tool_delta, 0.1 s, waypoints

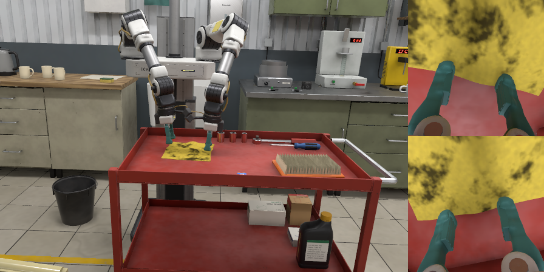R -115 379 1218, 13 99 0, -9 1 -100, 46. L 27 397 1204, -10 99 2, 9 -1 100, 46. Camera 1252, 1 29 96, 100 -3 0

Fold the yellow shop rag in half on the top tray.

R502499527499501500499 L501500509501500500500
